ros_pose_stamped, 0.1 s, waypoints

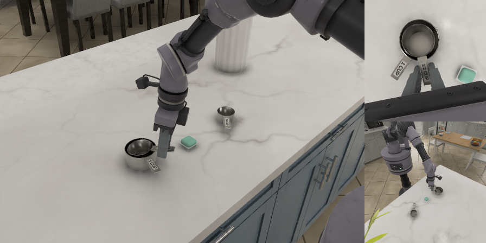R 461 403 56, 2 13 -99, 98 -19 -1, 19. Camera -240 351 642, 82 1 -58, 2 -100 1
pose: {position: {x: 0.4615, y: 0.4032, z: 0.0556}, orientation: {x: -0.769, y: -0.636, z: -0.050, w: 0.046}}
gripper: {position: 0.0191}

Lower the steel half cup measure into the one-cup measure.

pose: {position: {x: 0.4619, y: 0.4037, z: 0.0544}, orientation: {x: -0.772, y: -0.632, z: -0.049, w: 0.040}}
gripper: {position: 0.0000}
